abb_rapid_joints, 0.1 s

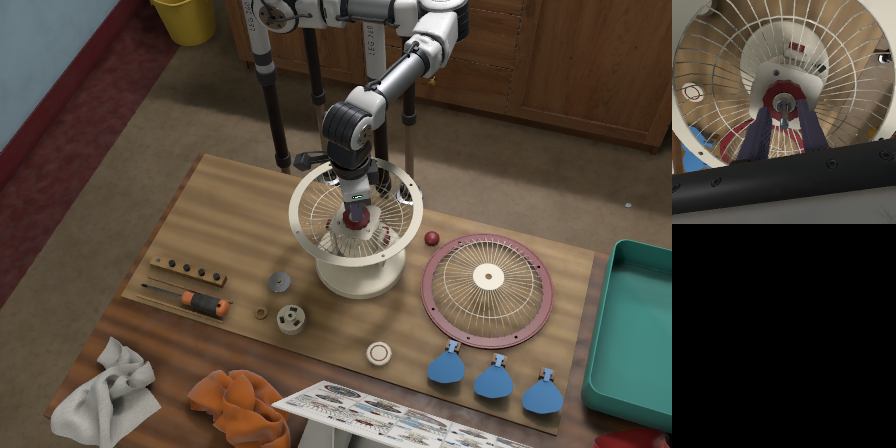R joints -92 98 80 106 -101 -97 45, 618 294 202, 0 0 -100, -87 -50 0, 29. Torso joints 687. Base. Camera 1325 622 1297, -50 -26 -83, -35 93 -8
MoveAbsJ [-91.6,98.2,80.2,105.7,-100.7,-96.9,44.8], vmax, fine, tool0;
g_MoveTo 29.3;
Set_torso [687.0];
Set_base [0.0,0.0,0.0];

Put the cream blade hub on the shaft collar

MoveAbsJ [-90.1,100.5,77.7,102.8,-103.1,-99.2,48.9], vmax, fine, tool0;
Set_base [0.0,0.1,0.0];
